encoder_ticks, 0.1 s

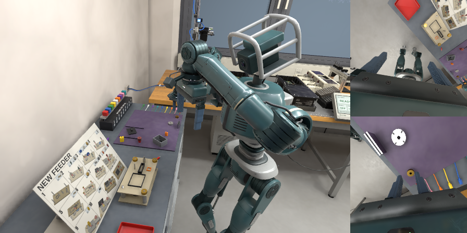R joints 53 124 -104 98 -68 44 -75, 75 -641 83, 0 1 -100, 59 -81 -1, 33. L joints 118 27 -76 89 -63 115 -109, 403 105 476, 0 0 -100, 0 -100 0, 110. Torso joints 455. Base. Camera 721 656 824, -39 -79 -48, -91 41 5
2646,3464,860,3161,1270,2547,1193,33,3387,2353,1186,3057,1328,3362,811,110,455,0,0,2048

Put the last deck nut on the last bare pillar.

2659,3448,820,3126,1285,2528,1175,33,3387,2353,1186,3057,1327,3362,811,110,455,0,0,2048
